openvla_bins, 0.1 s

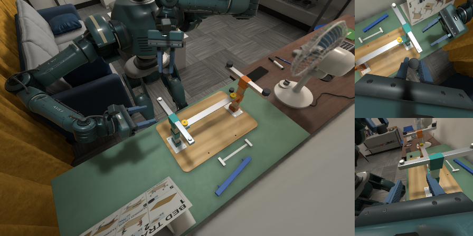R -110 -11 595, 80 -23 56, 54 69 -48, 62. L -40 -173 566, -4 88 47, -98 -11 13, 27. Base. Camera 697, -4 -55 -83

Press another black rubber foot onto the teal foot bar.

128 128 128 128 128 128 144 124 140 135 127 130 131 0 128 128 128
